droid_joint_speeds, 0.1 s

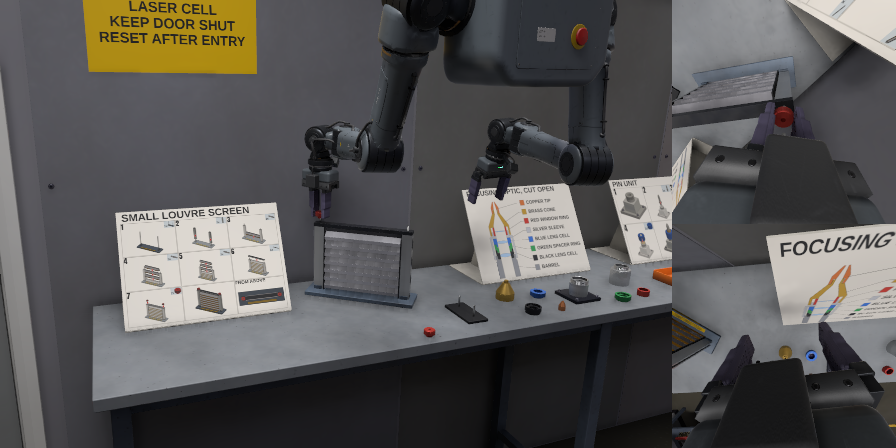R joints -17 -8 19 120 -21 -86 5, 361 -320 268, 25 -4 -97, -8 -100 2, 94. L joints 21 -5 -18 71 46 -93 84, 528 155 236, 0 -1 -100, 93 37 0, 27. Torso joints 741. Base. Camera -867 986 643, 82 -52 -26, -53 -85 2

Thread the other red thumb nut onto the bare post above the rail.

[0.00, 0.00, 0.00, 0.00, 0.00, 0.00, 0.00, 0.00, -0.02, -0.04, 0.07, -0.05, -0.03, 0.09, -0.02, 0.85, 0.000, 0.000, 0.000, 0.00]
